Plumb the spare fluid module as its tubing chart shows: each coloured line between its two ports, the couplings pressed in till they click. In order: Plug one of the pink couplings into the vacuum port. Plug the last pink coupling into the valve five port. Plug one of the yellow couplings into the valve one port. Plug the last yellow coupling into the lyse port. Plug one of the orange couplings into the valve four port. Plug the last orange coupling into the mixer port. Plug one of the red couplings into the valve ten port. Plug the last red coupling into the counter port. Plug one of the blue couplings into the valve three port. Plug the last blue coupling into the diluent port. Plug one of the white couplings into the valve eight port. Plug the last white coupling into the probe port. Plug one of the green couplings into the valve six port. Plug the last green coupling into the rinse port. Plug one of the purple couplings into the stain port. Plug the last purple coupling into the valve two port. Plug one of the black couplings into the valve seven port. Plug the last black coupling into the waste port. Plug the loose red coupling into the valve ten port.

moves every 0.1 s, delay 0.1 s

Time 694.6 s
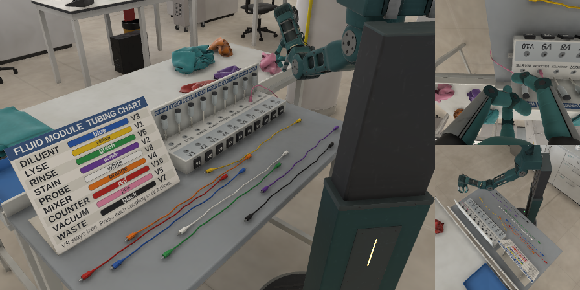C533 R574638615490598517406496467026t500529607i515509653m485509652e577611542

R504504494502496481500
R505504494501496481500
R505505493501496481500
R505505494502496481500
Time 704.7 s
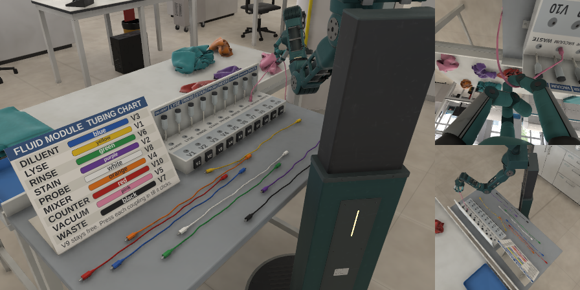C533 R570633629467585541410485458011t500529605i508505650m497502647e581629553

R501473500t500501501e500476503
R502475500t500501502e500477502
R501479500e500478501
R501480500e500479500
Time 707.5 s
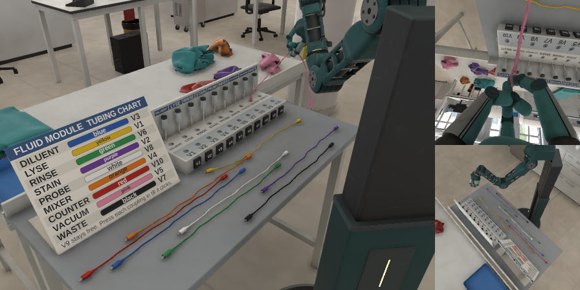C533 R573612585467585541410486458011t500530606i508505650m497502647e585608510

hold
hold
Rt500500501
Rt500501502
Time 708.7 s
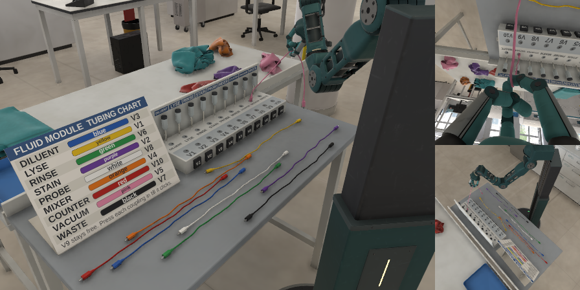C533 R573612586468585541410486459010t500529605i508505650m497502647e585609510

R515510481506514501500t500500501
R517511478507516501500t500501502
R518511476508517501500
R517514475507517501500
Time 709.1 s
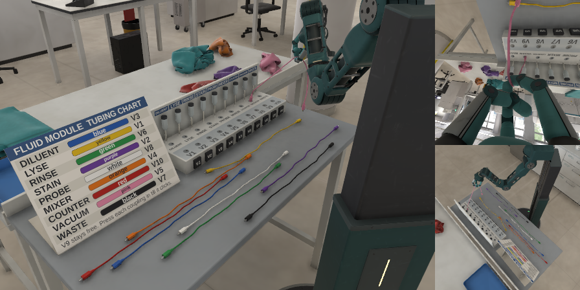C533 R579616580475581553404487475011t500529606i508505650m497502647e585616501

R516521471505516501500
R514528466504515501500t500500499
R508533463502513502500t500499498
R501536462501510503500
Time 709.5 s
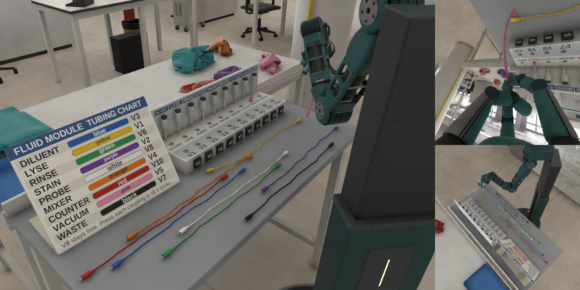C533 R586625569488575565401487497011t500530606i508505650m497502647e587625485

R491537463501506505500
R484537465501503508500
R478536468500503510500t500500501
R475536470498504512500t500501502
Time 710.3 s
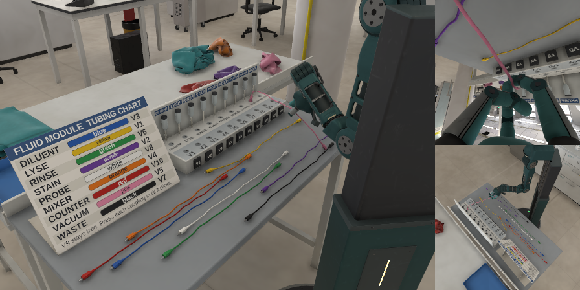C533 R571655542482574565408463517011t500530607i508505650m497502647e595631454

R471527483497504505500t500499498
R477521488499502502500
R483515492500501501500
R489510495
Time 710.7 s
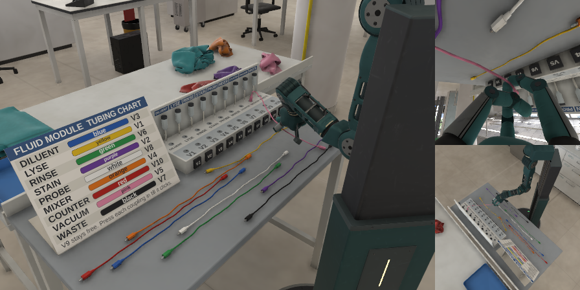C533 R559667534481575564413457524011t500529605i508505650m497502647e596631453

R495504497t500500501
R498501499499500500500t500501502
hold
hold
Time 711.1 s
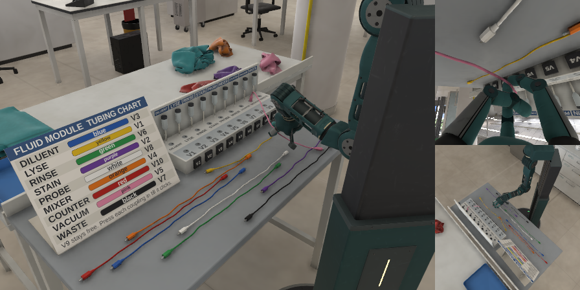C533 R556670533481575564413457525011t500529606i508505650m497502647e595631453

hold
Rt500500499
Rt500499498
R496501499500499500500
R490503499500498501500
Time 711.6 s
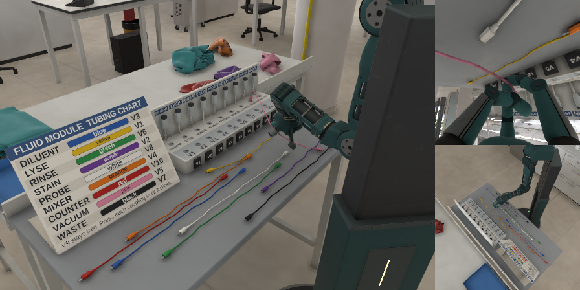C533 R555670533481575563413457525011t500530606i508505650m497502647e595631453

R483506499500498501500
R478509497500498500500t500500501
R478510496500498500500t500501502
R481509496
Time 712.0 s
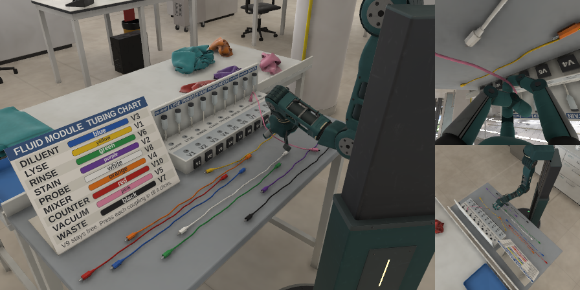C533 R549672532479575563413457523010t500529605i508504650m497502647e593631455

R487507496
R491505497
R494503498t500500499
Rt500499498
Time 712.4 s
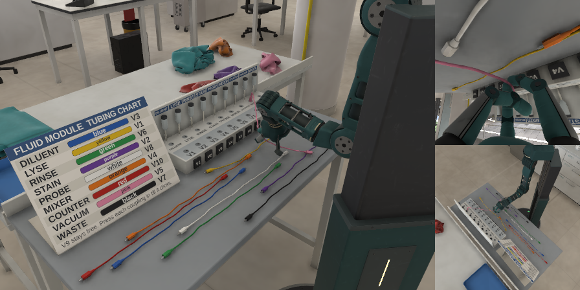C533 R543675531479575563413456522011t500530607i508504650m497502647e591631457

hold
hold
hold
Rt500500501
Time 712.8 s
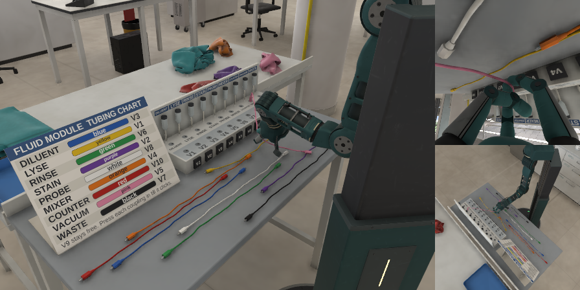C533 R542676531479575563413456522010t500529605i508504650m497502647e590631457

Rt500501502
hold
hold
hold
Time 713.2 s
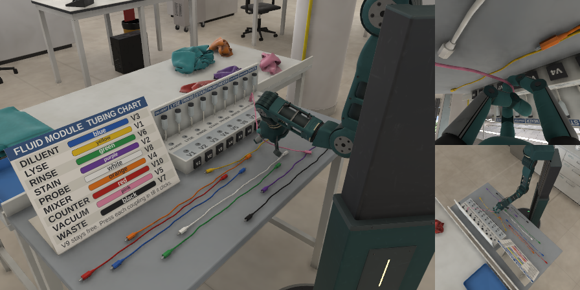C533 R542676531478575563413456522011t500530606i508504650m497502647e590631457

Rt500500499
Rt500499498
hold
R500499500
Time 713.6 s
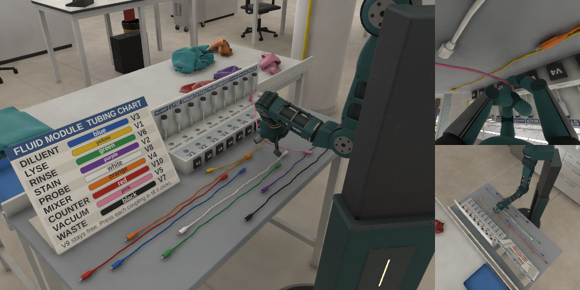C533 R542676531478575563413456522011t500530606i508504650m497502647e590631457

R502494502500499501500
R504485505501498503500t500500501
R509473510503498505500t500501502
R512462514505497507500
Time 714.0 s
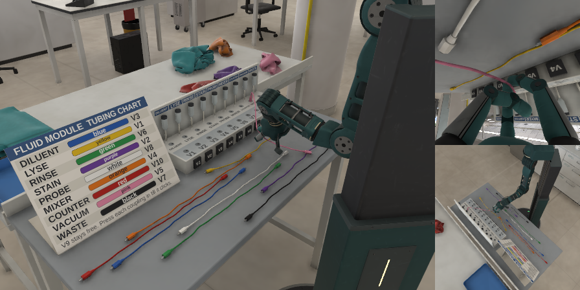C533 R543673532476574563413455521010t500529605i508504650m497502647e591631457

R516456519507498505500
R519456522508500502500
R522458526509503498500t500500499
R524461528510505495500t500499498
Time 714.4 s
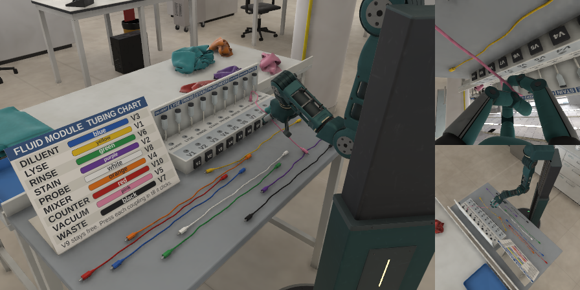C533 R549656539469567568416447514011t500530607i508505650m497502647e593631456

R528466531507503493500
R532472533503501492500
R536478535499499491500
R539483535497498490500t500500501
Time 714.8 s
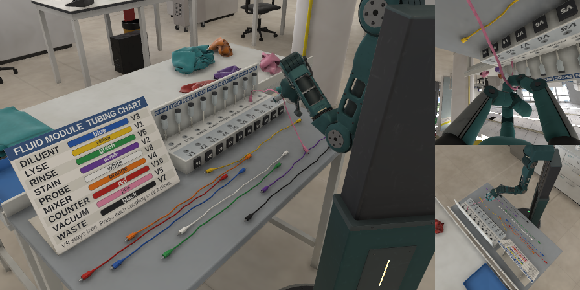C533 R561641552478562575412454512011t500529605i508505650m497502647e589630463

R538489533496499490500t500501502
R536494530495500490500
R529497523496501492500
R521498515498501494500
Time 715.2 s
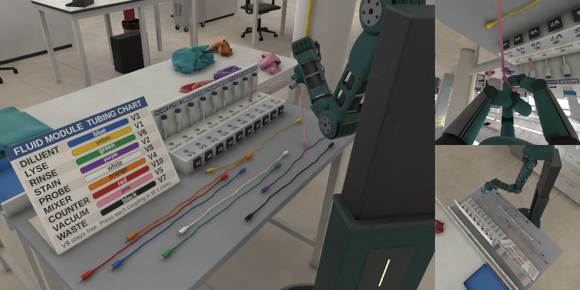C533 R577636566485569570406467513011t500530606i508505650m497502647e587628476

R513499509499501496500t500500499
R509500506499501497500t500499498
R504499504
hold
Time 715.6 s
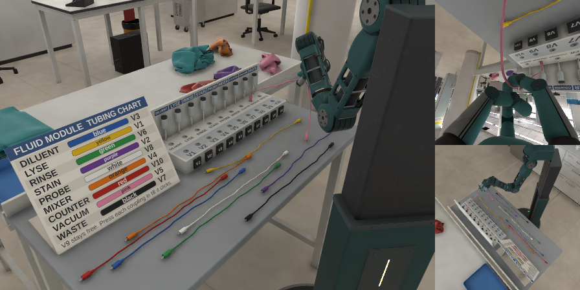C533 R584636571490572568405474514011t500530606i508505650m497502647e587626481

R500500500
Rt500500501
Rt500501502
hold
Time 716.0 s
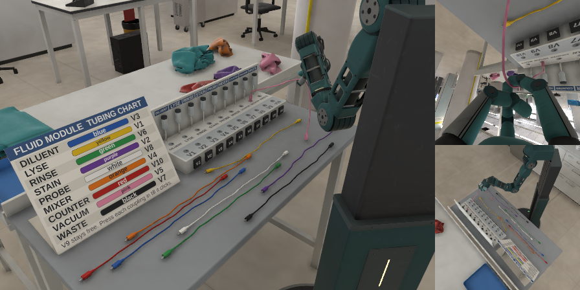C533 R585636571491572568405474515011t500529605i508505650m497502647e587626482

R497500496500500501500
R491500491501498502500
R483501482502496504500t500500499
R475501473503494505500t500499498
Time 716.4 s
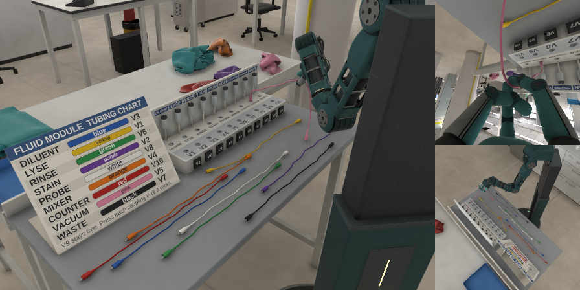C533 R583636570489572569405473514011t500530607i508505650m497502647e587627480

R469503467503493506500
R466505464502494507500
R466510464502496506500
R467517464501499503500t500500501
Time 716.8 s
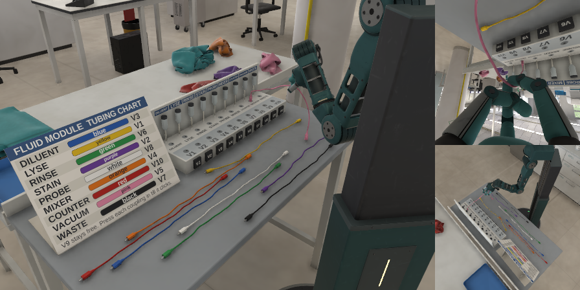C533 R570637557478568570407464504011t500529605i508505650m497502647e589630468

R469525466500502501500t500501502
R472530468500504501500
R475535471500504501500
R479540475500504500500
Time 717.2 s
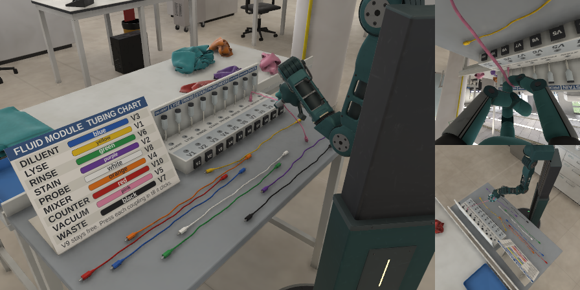C533 R557646543477566572408462506011t500530606i508504650m497502647e592631457

R485543480499504500500t500499499
R490544484t500499498
R495539488499501501500
R498530492
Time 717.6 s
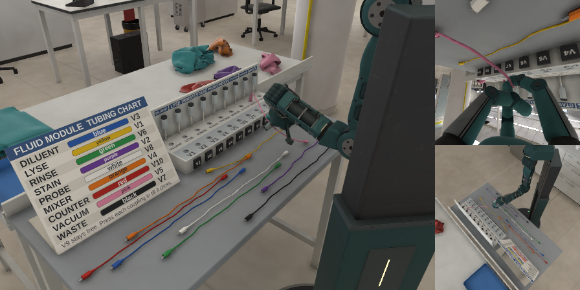C533 R550664534482566573408462511011t500529606i508504650m497502647e595631453

R499520496
R500513497t500500501
R501508498t500501502
hold
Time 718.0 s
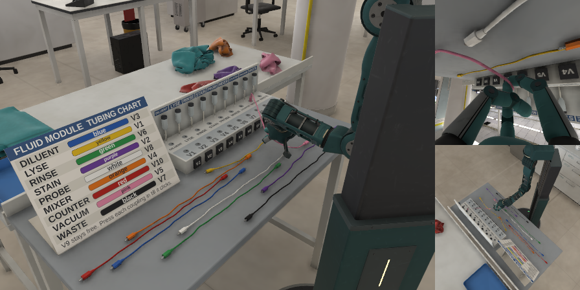C533 R549674532481566573409461512010t500529605i508504650m497502647e597631452

hold
hold
R500500499t500499499
Rt500499498i508505502m486508505
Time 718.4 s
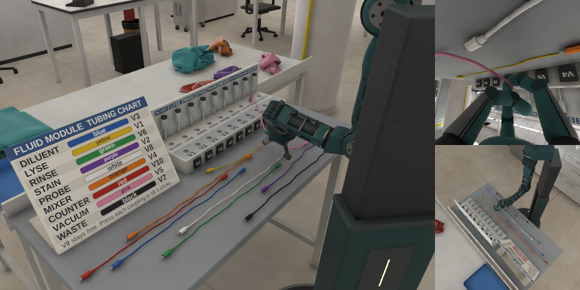C533 R550675532481566572408461512011t500530607i508504650m497502647e597631452

Ri509505502
Rm487507505
hold
Rt500500501i502501501
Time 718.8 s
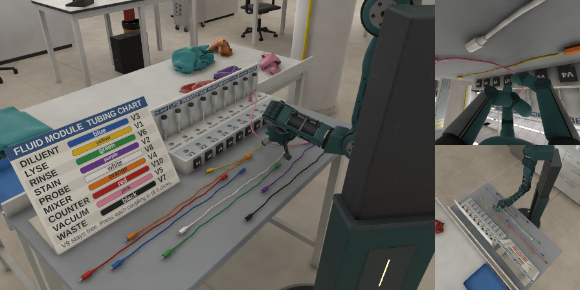C533 R550675531481566572408461512025t500529605i515509652m485509651e597631452

Rt500501502
hold
hold
hold
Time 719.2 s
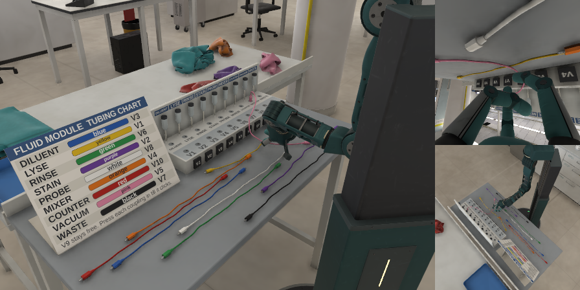C533 R550675531481566572408461512029t500530607i517510653m483510652e597631452

hold
R503490503500500498500
R508481507499501496500
R519477515498502492500
R528479522497502489500
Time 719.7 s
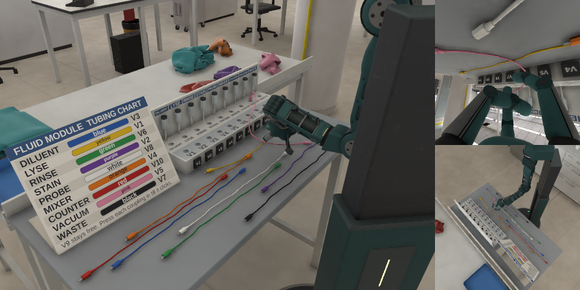C533 R552670533484568572407465513029t500530607i517510653m483510652e596631453

R533481526496503487500
R533484526496504486500
R527487521497503488500
R519490515498502490500
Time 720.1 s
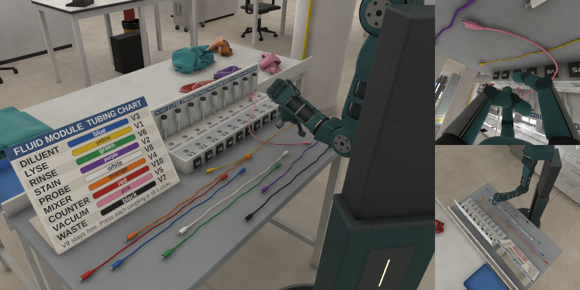C533 R566662544500573568403483518029t500530607i517510653m483510652e591631458

R511494507499502494500
R504498502
hold
hold
hold
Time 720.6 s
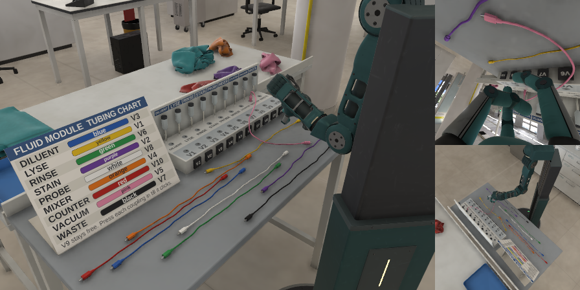C533 R570660546506574567402491520029t500530607i517510653m483510652e589631461

B499500506
B497500517
B494500531
R499499499 B492500543
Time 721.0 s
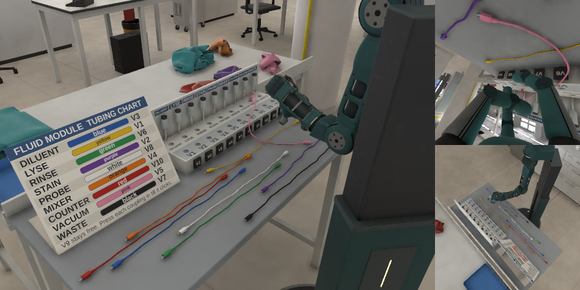C533 R567660545504574567402490517029t500530607i517510653m483510652e589631460

B490500554
R499499499 B488499563
R499500499 B486499571
B486499575
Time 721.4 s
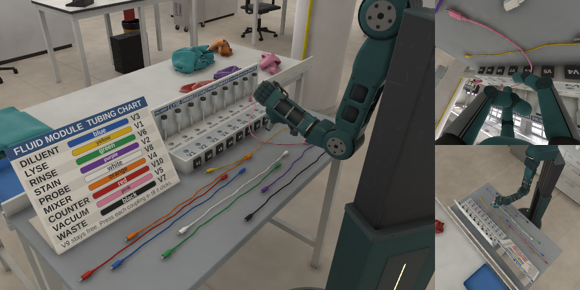C533 R549660534493574567400490500029t500530607i517510653m483510652e585631455

B485499578
B485499580
B485499579
B486499575
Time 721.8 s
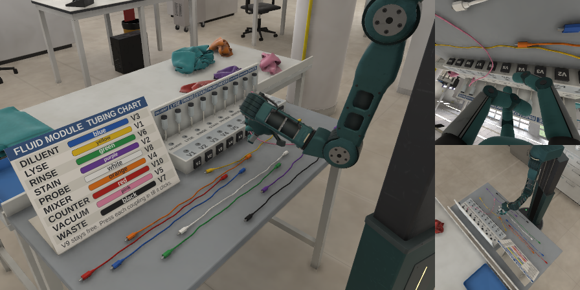C533 R529660514478574563403491478029t500530607i517510653m483510652e582631445

B486499569
B488499562
B490499553
R500500501 B492500541
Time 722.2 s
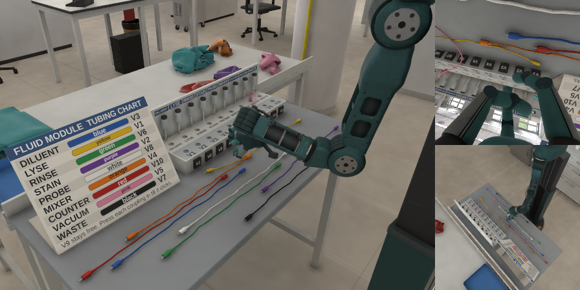C533 R515660493466574558409491459029t500530607i517510653m483510652e581631436

B494500530
R500500502 B497500518
hold
hold
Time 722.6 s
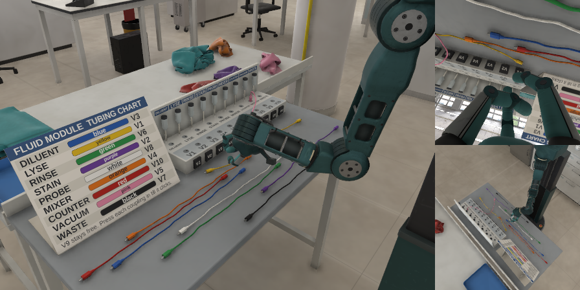C533 R511660485462574555413491452029t500530607i517510653m483510652e581631432

hold
hold
R501500500
hold
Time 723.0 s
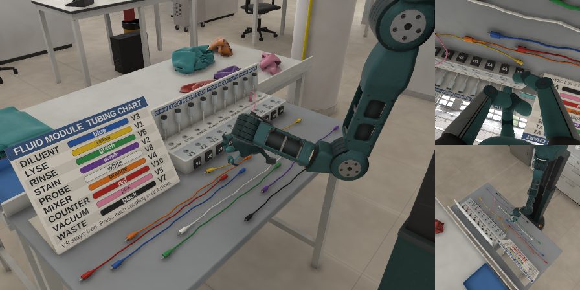C533 R511660485462574555413490452029t500530607i517510653m483510652e581631432

hold
hold
hold
R508502507499501496500
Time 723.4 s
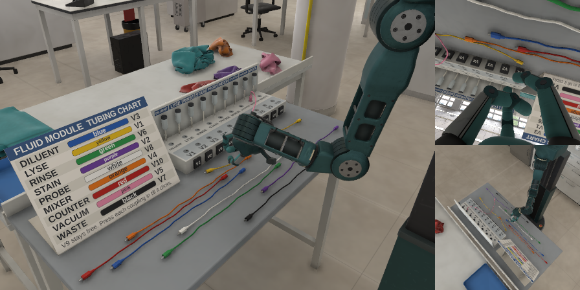C533 R512660485462574555413490452029t500530607i517510653m483510652e581631432

R517505516498501492500
R526508525498502488500
R532509530497503485500
R535509532496504483500
